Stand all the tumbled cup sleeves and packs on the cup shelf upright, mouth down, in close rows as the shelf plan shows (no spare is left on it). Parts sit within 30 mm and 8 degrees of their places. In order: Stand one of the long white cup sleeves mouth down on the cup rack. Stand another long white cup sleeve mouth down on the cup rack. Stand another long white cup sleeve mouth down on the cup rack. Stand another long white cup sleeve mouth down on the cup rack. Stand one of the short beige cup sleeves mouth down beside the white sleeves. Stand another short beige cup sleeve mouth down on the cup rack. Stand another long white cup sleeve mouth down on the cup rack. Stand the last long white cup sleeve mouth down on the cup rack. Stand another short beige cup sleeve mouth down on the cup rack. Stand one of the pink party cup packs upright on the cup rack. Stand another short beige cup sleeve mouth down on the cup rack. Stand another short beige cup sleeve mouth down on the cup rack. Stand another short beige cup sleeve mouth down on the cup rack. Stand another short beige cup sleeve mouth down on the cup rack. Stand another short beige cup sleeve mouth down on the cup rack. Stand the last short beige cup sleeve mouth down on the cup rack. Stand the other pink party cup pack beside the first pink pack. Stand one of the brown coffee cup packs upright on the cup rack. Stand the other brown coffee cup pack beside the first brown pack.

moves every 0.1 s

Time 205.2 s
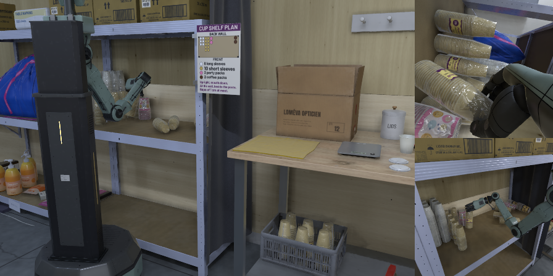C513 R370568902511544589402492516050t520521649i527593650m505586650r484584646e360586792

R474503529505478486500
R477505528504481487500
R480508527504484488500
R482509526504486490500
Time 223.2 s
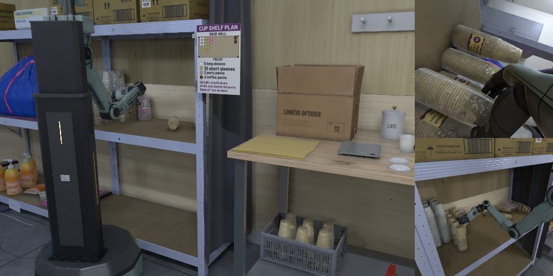C513 R345583910482533593402505479078t514507648i527607650m505601650r485599646e354586795

Ri500509499m500507500r500504500
Rt499500500i500497500m501500500r499499500
Rt500506500i501494500m500497500r499497500
Rt501508500i500494500m500496500
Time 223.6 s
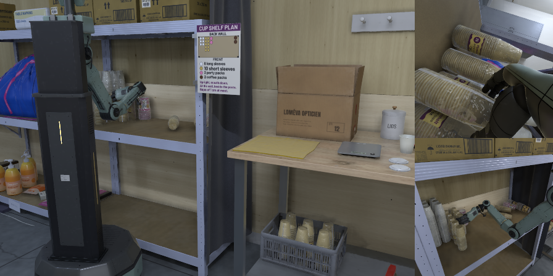C513 R345583910482533593402505479081t513505648i527607650m505602650r484599646e354586795

Rt501506500i500497500r500498500
hold
Rt500502500
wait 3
R503498488
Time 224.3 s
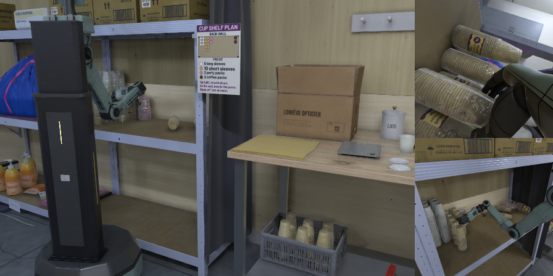C513 R345583910482533593402505479074t513510648i527605650m505601650r484598646e354586795

R506495474
R509493462499502501500
R513492456498505503500
R519493458494512508500
